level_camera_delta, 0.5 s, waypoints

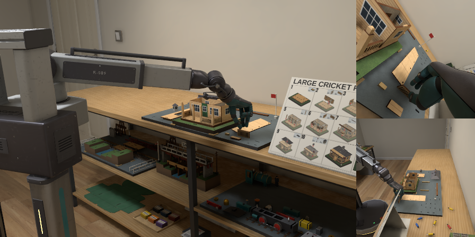R 238 486 1580, 18 97 -18, 75 -1 67, 14, tips 14 33 122, 24 62 123, 7 62 123, -9 31 79, -18 32 70. Base. Camera 550, -1 27 96, 100 5 0

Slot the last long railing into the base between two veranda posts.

R499525499500500501501t500500500i500500500m500500500r500500499l500500500 B500500500
